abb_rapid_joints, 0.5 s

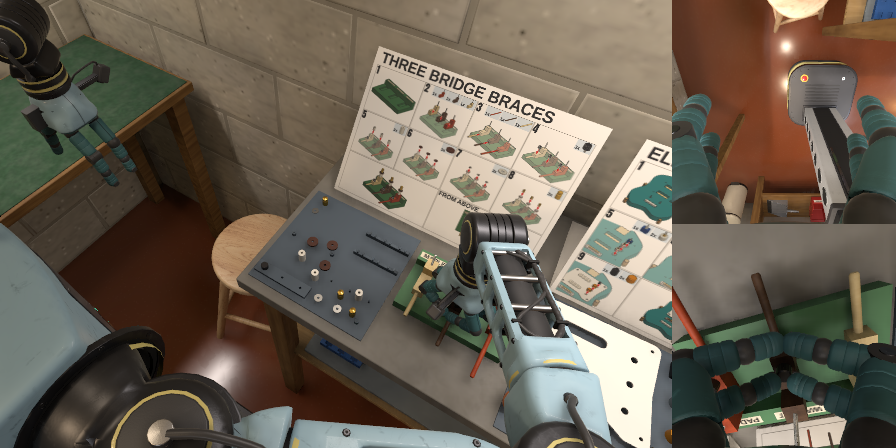R joints 80 70 -96 97 84 -75 -45, 461 -370 890, 0 -1 -100, 28 96 -1, 0, tips 19 -7 108, 19 6 108, -19 10 109, -19 -10 109. L joints -7 126 13 140 -62 66 -39, 318 250 1047, 0 0 -100, 0 -100 0, 112, tips 19 66 131, 19 -66 131, -19 -66 131, -19 66 131. Torso joints 729. Base. Camera 93 -344 1553, 51 29 -81, 52 -86 2
T_ROB_R: MoveAbsJ [80.2,69.8,-96.4,97.3,84.2,-75.1,-45.4], vmax, fine, tool0;
T_ROB_R: g_MoveTo 0.0;
T_ROB_R: Set_thumb [18.6,-6.5,108.0];
T_ROB_R: Set_index [18.6,6.3,107.6];
T_ROB_R: Set_middle [-18.6,9.9,109.2];
T_ROB_R: Set_ring [-18.6,-10.0,109.3];
T_ROB_L: MoveAbsJ [-6.8,126.4,13.2,140.2,-61.9,65.8,-39.4], vmax, fine, tool0;
T_ROB_L: g_MoveTo 111.7;
T_ROB_L: Set_thumb [18.6,66.1,131.0];
T_ROB_L: Set_index [18.6,-66.1,131.0];
T_ROB_L: Set_middle [-18.6,-66.1,131.0];
T_ROB_L: Set_ring [-18.6,66.1,131.0];
Set_torso [728.5];
Set_base [0.0,0.0,0.0];

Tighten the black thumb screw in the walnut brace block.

T_ROB_R: MoveAbsJ [78.5,68.2,-94.3,96.2,84.4,-75.8,-13.7], vmax, fine, tool0;
T_ROB_R: Set_thumb [18.6,-4.5,106.0];
T_ROB_R: Set_index [18.6,2.4,104.6];
T_ROB_R: Set_middle [-18.6,3.5,104.7];
T_ROB_R: Set_ring [-18.6,-3.5,104.8];
T_ROB_L: MoveAbsJ [-6.7,126.4,13.2,140.2,-61.9,65.8,-39.4], vmax, fine, tool0;
Set_base [0.0,-0.1,0.0];
